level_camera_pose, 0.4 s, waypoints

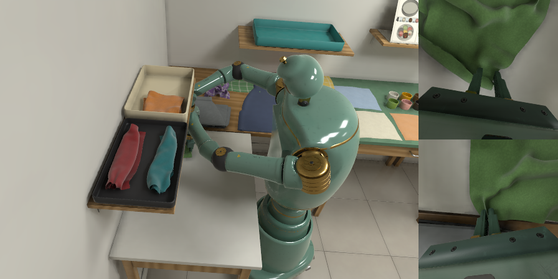R -62 1011 1182, -1 100 -5, -96 -2 -28, 5. L -56 1009 1010, -8 99 12, 95 4 30, 26. Base. Camera 1028, 4 68 73, 100 -5 0
R485753545499600495404498472005 L486752502492599512595504530026 B500500500

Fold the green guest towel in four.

R485753545500600495404498472004 L486752500493599510596504527025
